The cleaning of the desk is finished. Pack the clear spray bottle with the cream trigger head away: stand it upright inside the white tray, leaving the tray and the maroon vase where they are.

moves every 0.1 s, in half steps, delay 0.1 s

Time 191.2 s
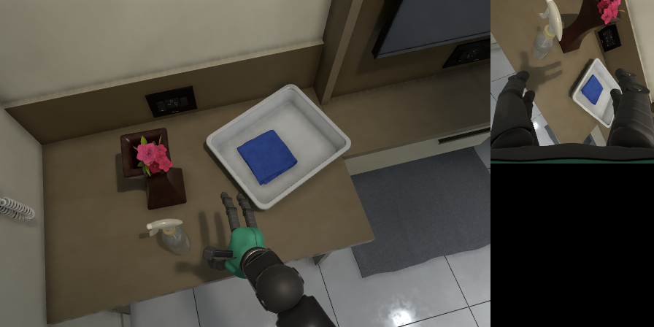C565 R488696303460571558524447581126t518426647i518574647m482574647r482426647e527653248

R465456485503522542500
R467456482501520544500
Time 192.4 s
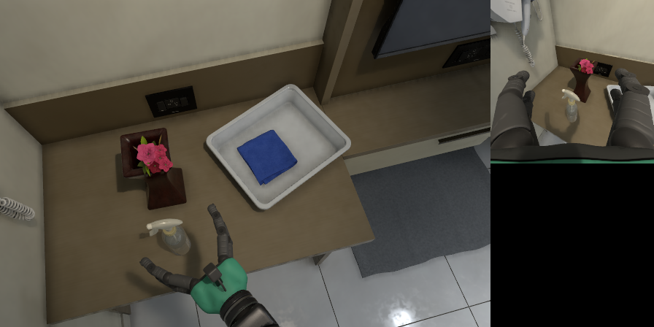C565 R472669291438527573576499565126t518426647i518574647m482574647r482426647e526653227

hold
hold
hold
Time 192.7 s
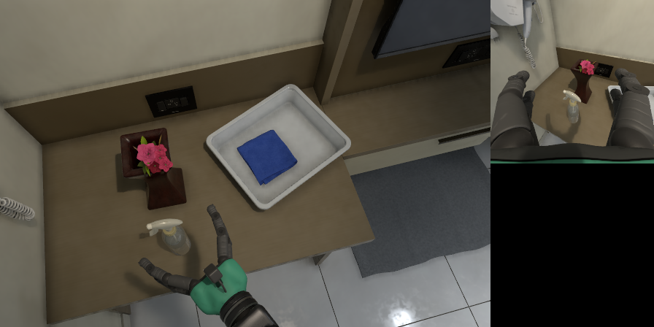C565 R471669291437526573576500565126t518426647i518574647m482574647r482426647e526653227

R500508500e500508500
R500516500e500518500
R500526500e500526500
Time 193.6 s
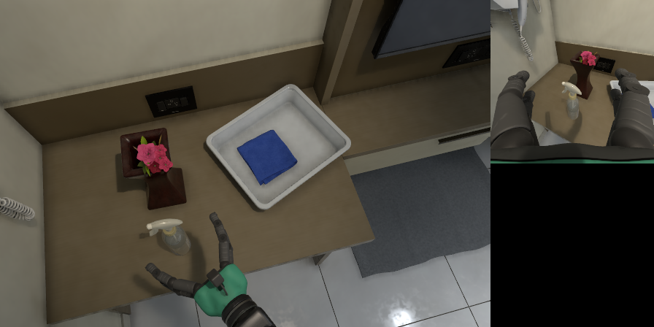C565 R471682291437527573576500565126t518426647i518574647m482574647r482426647e526666227

R500550500e498542502
R500550500e498542502
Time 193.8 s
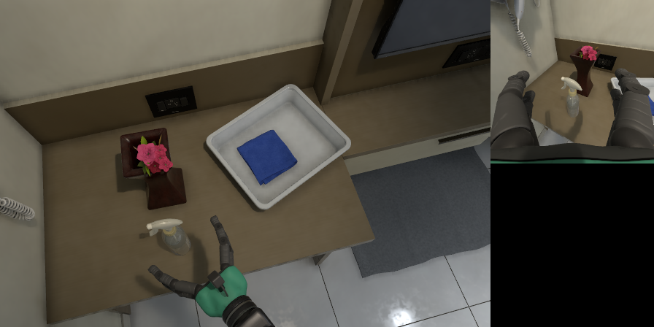C565 R471687291437527573576500565126t518426647i518574647m482574647r482426647e526671227

R500548500e498542502
R500548500e498542500
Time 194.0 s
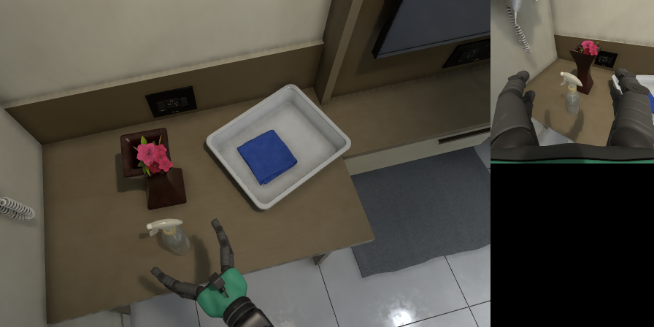C565 R471693291437528573576500565126t518426647i518574647m482574647r482426647e526676227

R500548500e498542500
R500548500e498542502
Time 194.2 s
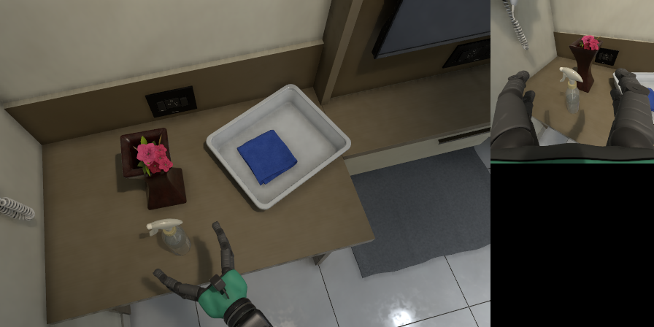C565 R471697291437528573576500565126t518426647i518574647m482574647r482426647e526681227

R500548500e500542502
R500548500e498542502
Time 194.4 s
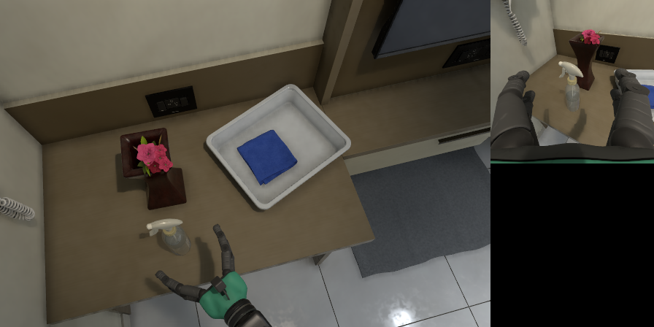C565 R471702291437528573576500565126t518426647i518574647m482574647r482426647e526686227

R500548500e498542502
R500548500e498542502
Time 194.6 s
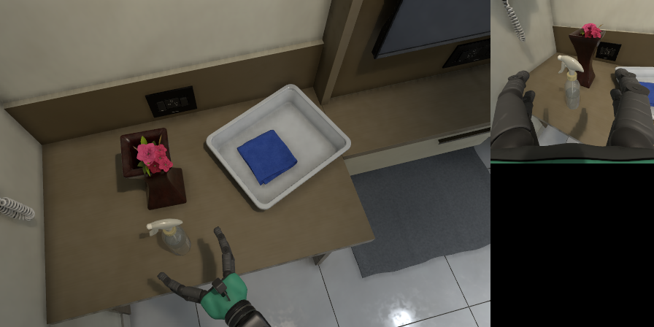C565 R471707291437528573576500565126t518426647i518574647m482574647r482426647e526691227

R500548500e498542502
R500548500e498542502
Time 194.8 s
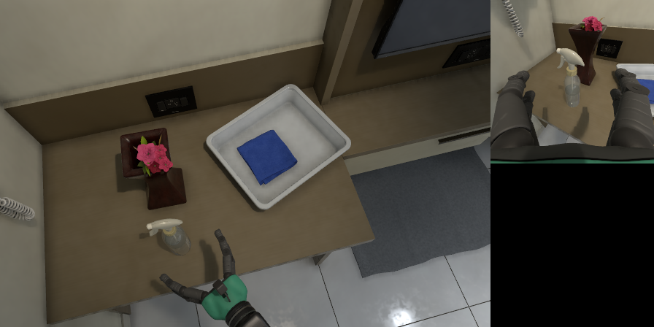C565 R471712291437528573576500565126t518426647i518574647m482574647r482426647e526696227

R500548500e498542500
R500548500e498542502
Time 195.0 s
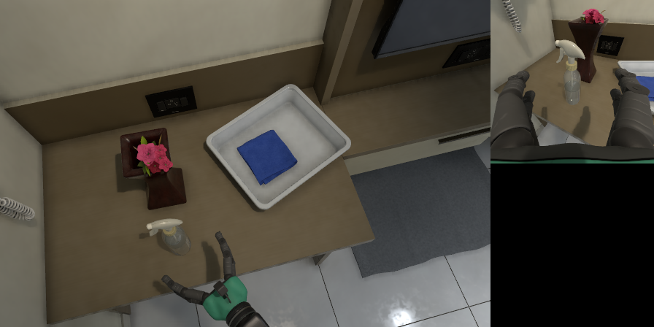C565 R471717291437528573576500565126t518426647i518574647m482574647r482426647e526701227

R500546500e500542500
R500546500e500542500
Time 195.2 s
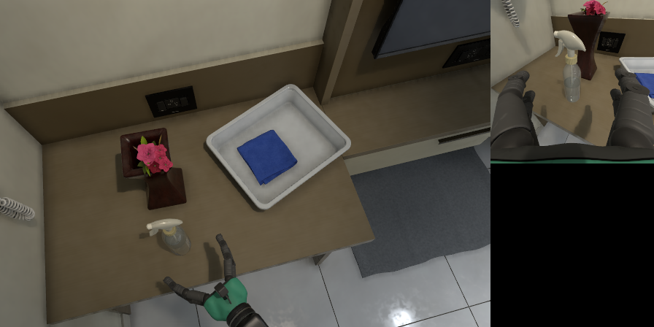C565 R471722291437528573576500565126t518426647i518574647m482574647r482426647e526706227

R500550500e498542502
R500548500e498542502
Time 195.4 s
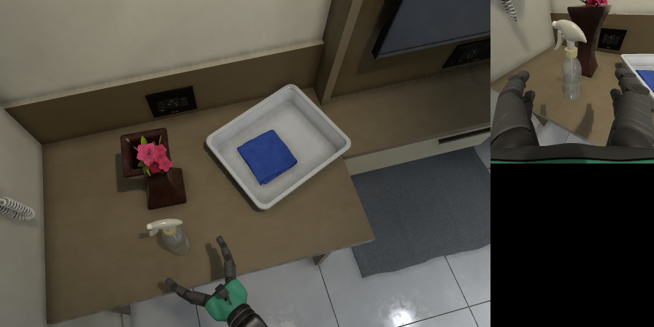C565 R471727291437527573576500565126t518426647i518574647m482574647r482426647e526711227

R500548500e498542502
R500546500e500542500
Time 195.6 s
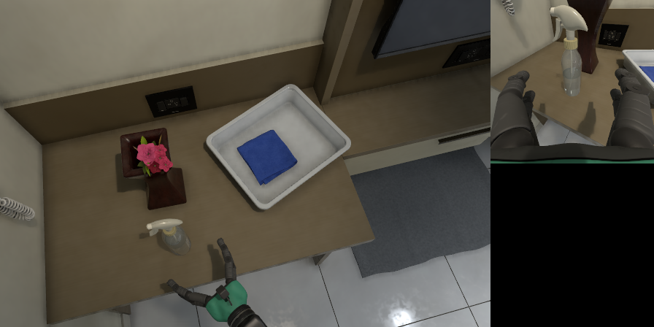C565 R471732291437528573576500565126t518426647i518574647m482574647r482426647e526716227

R500544502e500542500
R500540500e500542500
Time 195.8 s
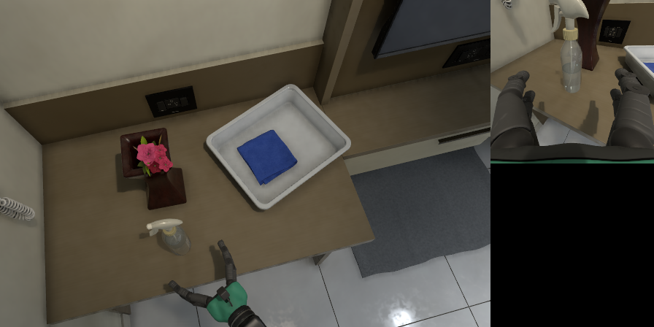C565 R471737291437527573576500565126t518426647i518574647m482574647r482426647e526721227

R500532500e500538498
R500522500e500526500
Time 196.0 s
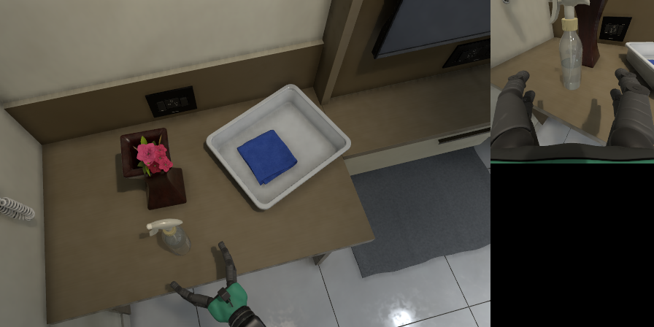C565 R471742291437527573576500565126t518426647i518574647m482574647r482426647e526726227

R500514500
hold
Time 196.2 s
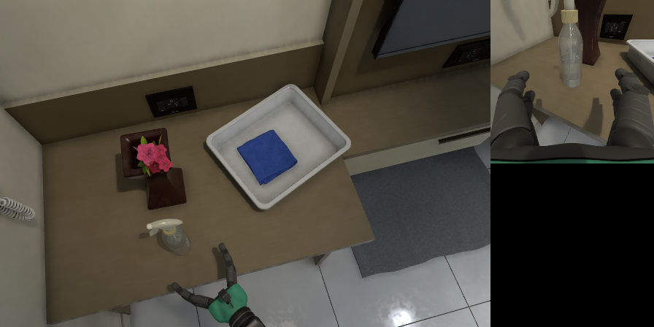C565 R471744291437526573576500565126t518426647i518574647m482574647r482426647e526729227

hold
hold
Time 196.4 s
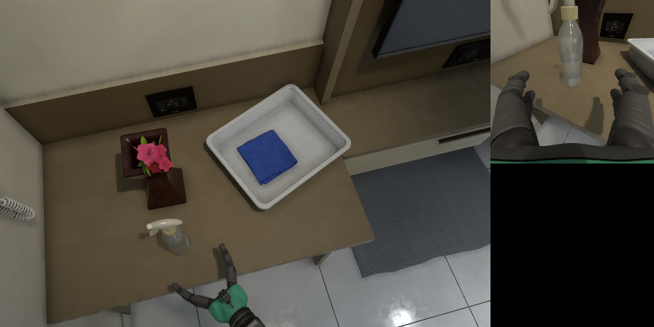C565 R471745291437526573576500565126t518426647i518574647m482574647r482426647e526729227

hold
R487500515t500507500i500493500m500493500r500507500
R472500530t500512500i500488500m500488500r500512500
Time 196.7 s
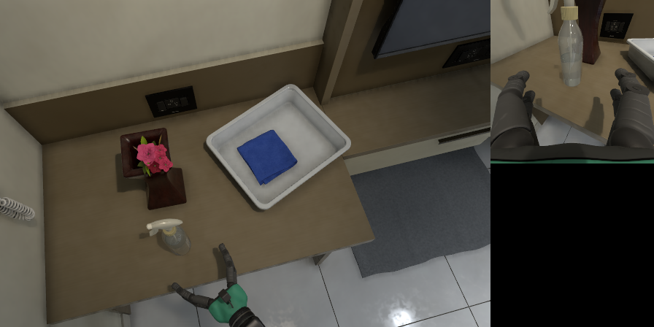C565 R471745291437526573576500565126t518426647i518574647m482574647r482426647e526729227

R461502543t500511500i500489500m500489500r500511500
R455500549t500506501i500491502m500491502r500509502
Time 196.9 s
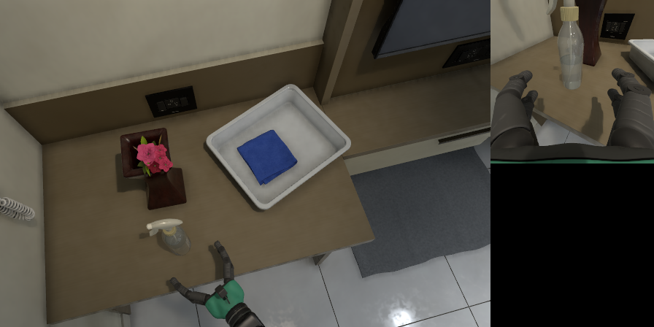C565 R468745294437526573576500565117t518433647i518566647m482566647r482434647e523729230

R454500552t500497500i500499500m500499500r500501500
R455500547t500498499i500500499m500500499r500500499
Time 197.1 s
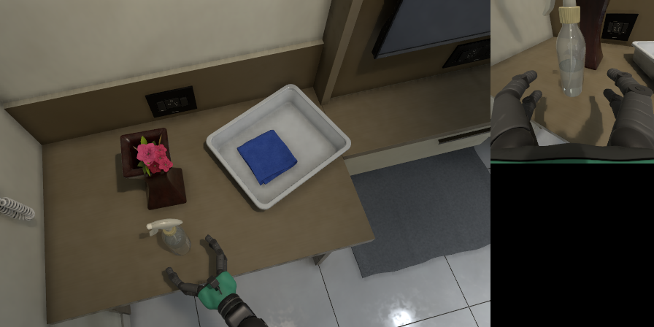C565 R463745300437526573576500565106t518439647i518561647m482561647r482439647e518729236

R463500541t500501499
R472500534t500509501i500489501m500489501r500511501
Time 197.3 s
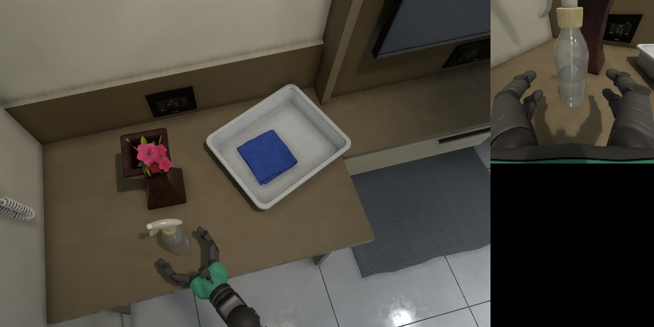C565 R458745305437526573576500565108t518436647i518560647m482560647r482440647e513729241

R482500523t500521502i500472501m500472501r500528501
R489500515t500499500i500503500m500503500r500497500
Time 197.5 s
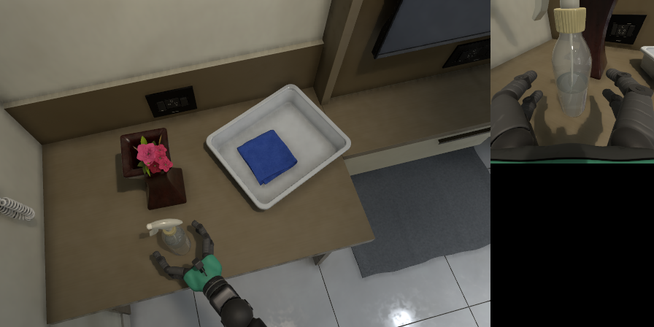C565 R455745309437526573576500565102t518440647i518558647m482558647r482442647e510729245

hold
Ri500516498m500516498r500484498
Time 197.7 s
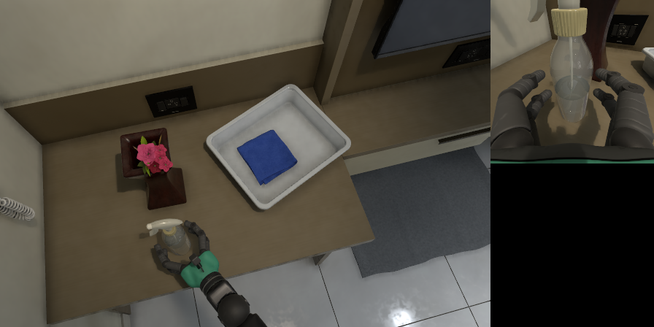C565 R454745311437526573576500565079t518450648i518545649m482545649r482455649e509729247

hold
hold
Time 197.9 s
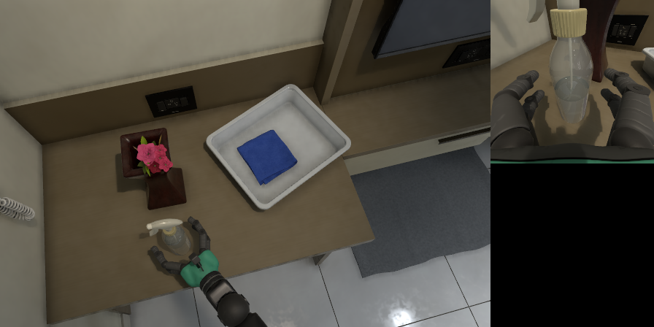C565 R454745311437526573576500565103t518440647i518559647m482559647r482441647e509729247

hold
hold
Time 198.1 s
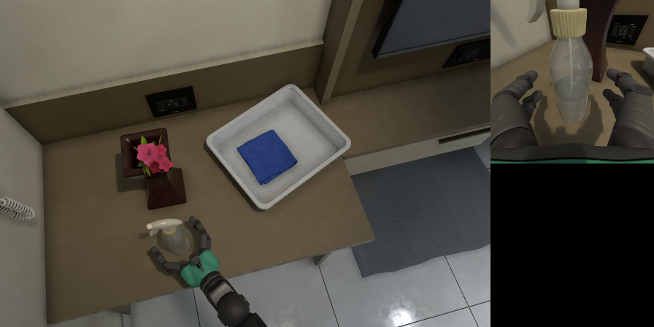C565 R454745311437526573576500565105t518439647i518561647m482561647r482439647e509729247

Rt500512500i500492500m500492500r500508500
Rt500513500i500488500m500488500r500512500
Ri500488500m500488500r500512500
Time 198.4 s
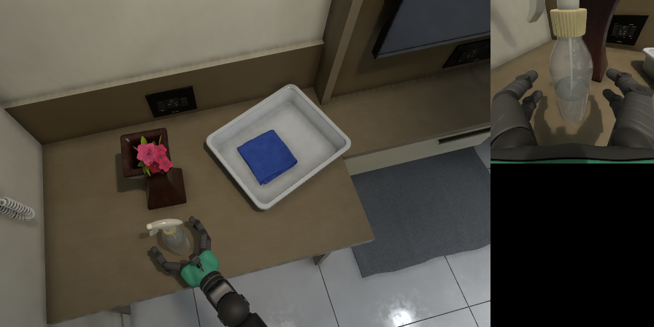C565 R454745311437526573576500565100t518442647i518559647m482559647r482441647e509729247

Rt500504500i500488500m500488500r500512500
Rt500503500i500488500m500488500r500512500
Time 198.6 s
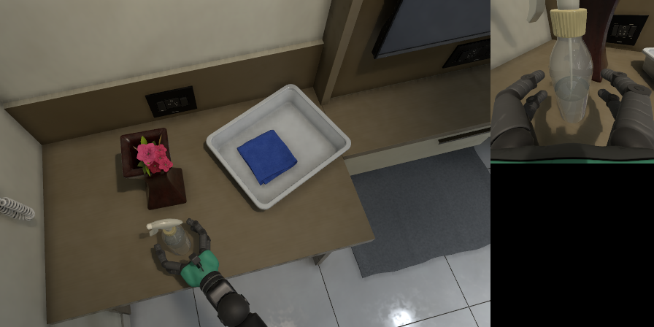C565 R454745311437526573576500565083t518451647i518550647m482550647r482450647e509729247

Rt500504500i500488500m500488500r500512500
Rt500507500i500488500m500488500r500512500
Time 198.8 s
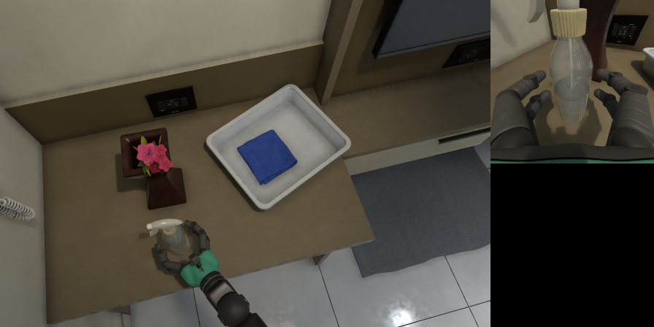C565 R454745311437526573576500565074t518453647i518543647m482543647r482457647e509729247

Rt500508500i500488500m500488500r500512500
Rt500510500i500495500m500495500r500500499
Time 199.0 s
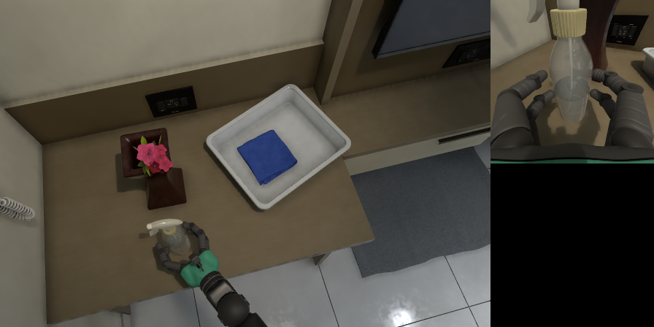C565 R454745311437526573576500565063t518456647i518536647m482536647r482464647e509729247

Rt500512500i500501500m500501500r500499500
Rt500501499i500496499m500496499r500505499
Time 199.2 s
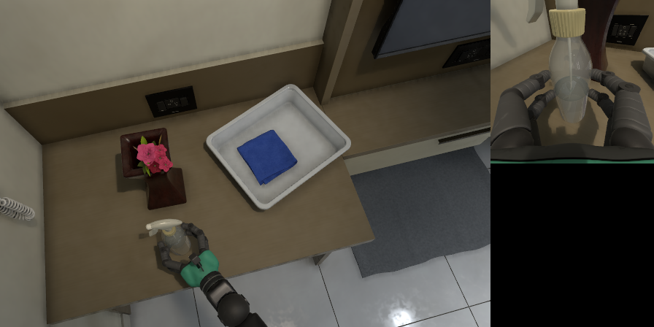C565 R454745311437526573576500565055t518462647i518533647m482533647r482464647e509729247

Rt500506498i500482496m500483496r500518497
Rt500514496i500470491m500471491r500528493
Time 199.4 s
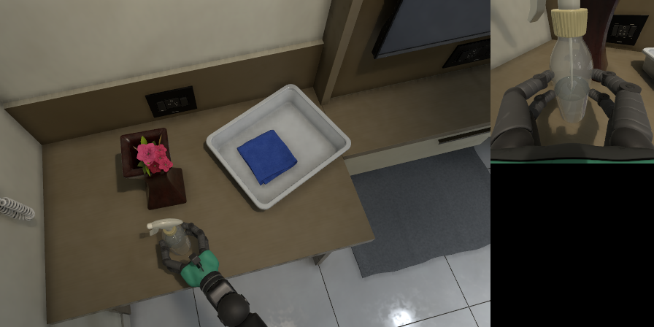C565 R454745311437526573576500565054t518465647i518535647m482534647r482464647e509729247

Rt500520495i500467489m500468489r500533490
Ri500470490
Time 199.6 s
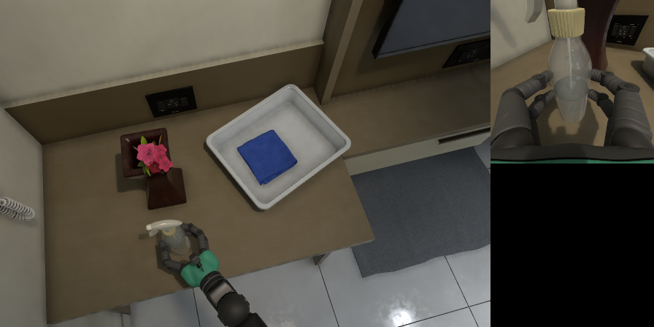C565 R454745311437526573576500565051t518464646i518531646m482531646r482464646e509729247

Rm500470490
hold
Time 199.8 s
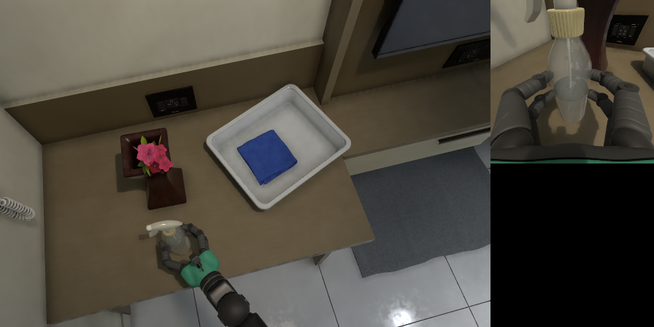C565 R454745311437526573576500565050t518465646i518531646m482531646r482465646e509729247

hold
R498496500
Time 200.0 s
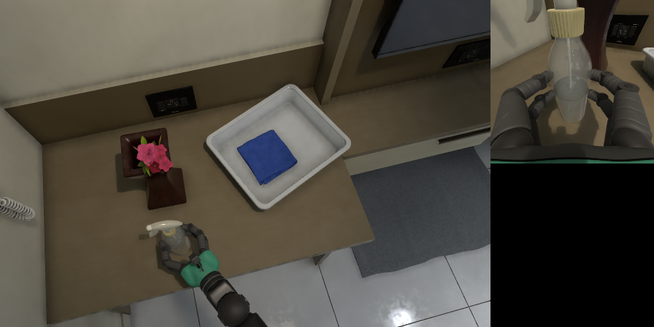C565 R454745311437526573576500565050t519465646i518531646m482531646r482465646e509729247

R498486500e500486500
R500468500e500468502
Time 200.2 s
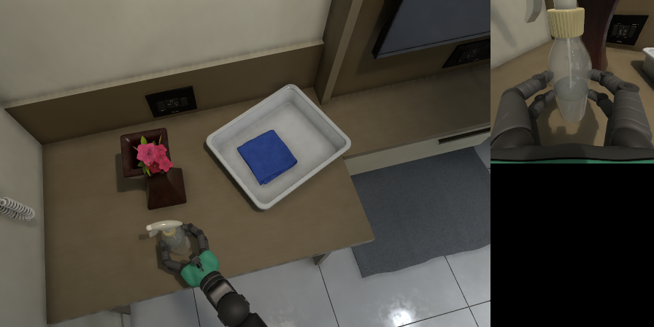C565 R454745311437526573576500565050t518465646i518531646m482531646r482465646e509729247

R502452500e502458500
R500444500e502456498
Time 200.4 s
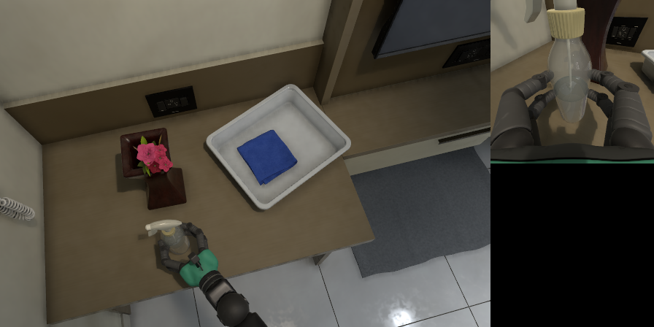C565 R454742311437526573576500565050t518465646i518531646m482531646r482465646e509726247

R500442500e502456498
R500448500e502458500
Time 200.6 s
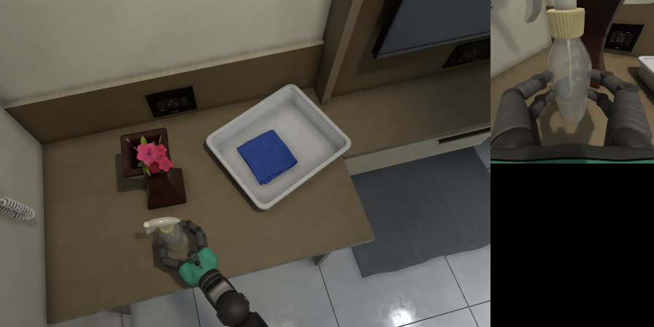C565 R454736311437525573576500565050t518465646i518531646m482531646r482465646e509721247

R500450500e502458500
R500450500e502458500
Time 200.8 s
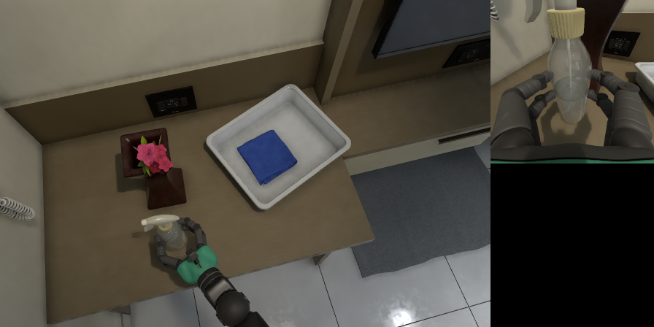C565 R454731311437525574576500565050t518465646i518531646m482531646r482465646e509716247

R502452500e502458500
R502460500e500458500
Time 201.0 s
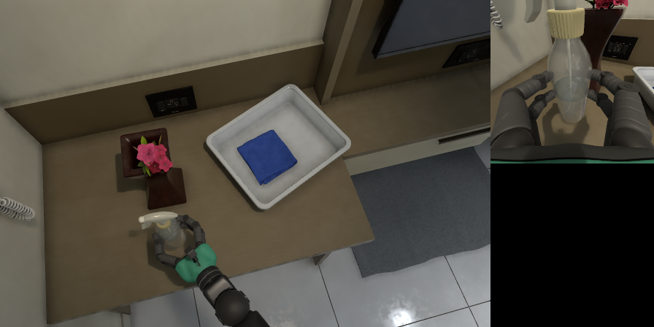C565 R454726311437524574576500565050t518465646i518531646m482531646r482465646e509711247

R500476498e500468500
hold
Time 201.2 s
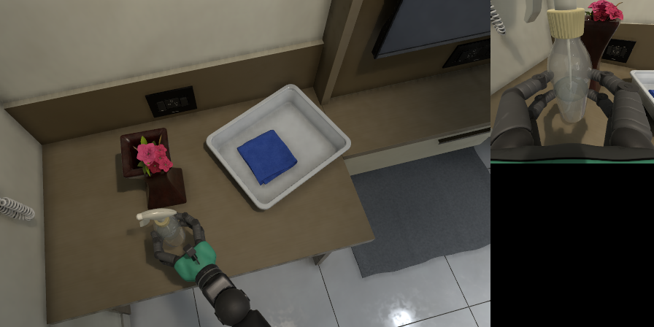C565 R454721311437525573576500565050t518465646i518531646m482531646r482465646e509706247

R500500500
hold
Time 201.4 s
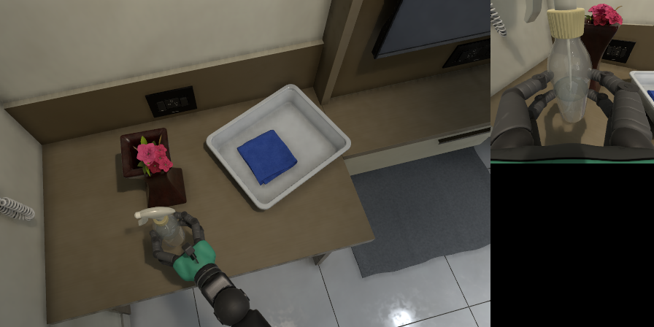C565 R454720311437526573576500565050t518465646i518531646m482531646r482465646e509704247

hold
R509498511500502500500
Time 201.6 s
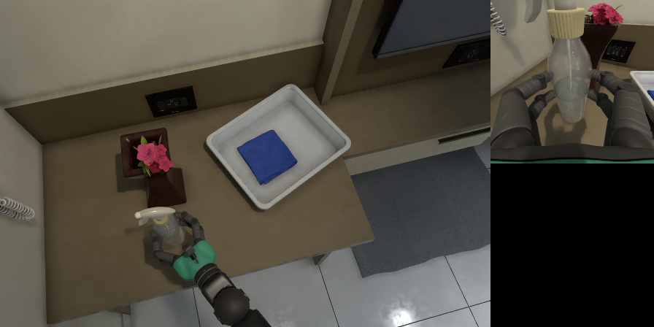C565 R454720311437526573576500565050t518465646i518531646m482531646r482465646e509704247

R520498527500504500500
R533500540500506500500
